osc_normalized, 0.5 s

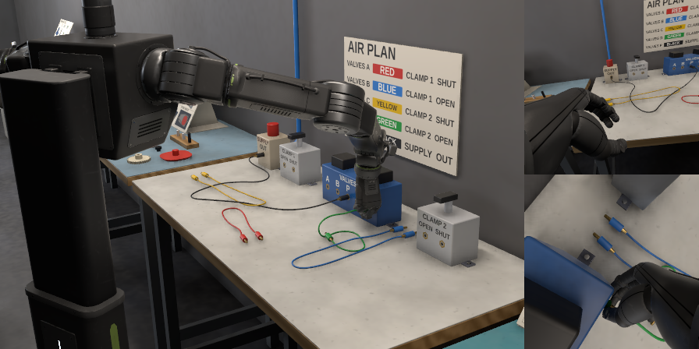R 536 -358 50, 40 57 -71, -42 -57 -70, 6, tips 8 32 104, 20 51 106, 5 49 106, -8 35 47, -18 35 43. L 361 380 152, 4 -59 -81, -97 17 -18, 24, tips 13 -21 104, 20 -58 105, 6 -58 105, -8 -34 55, -18 -33 50. Base. Camera -903 -1084 688, 77 56 -32, 57 -82 -5

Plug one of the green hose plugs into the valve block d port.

[0.018, -0.012, 0.007, 0.000, 0.000, 0.000, 1.00, 0.000, 0.000, 0.000, 0.000, 0.000, 0.000, 0.000, 0.000, 0.000, 0.000, 0.000, 0.000, 0.000, 0.000, 0.000, -0.005, 0.003, 0.001, 0.000, 0.000, 0.000, 0.40, 0.000, 0.000, 0.000, 0.000, 0.000, 0.000, 0.000, 0.000, 0.000, 0.000, 0.000, 0.000, 0.000, 0.000, 0.000, 0.000, 0.000, 0.000]
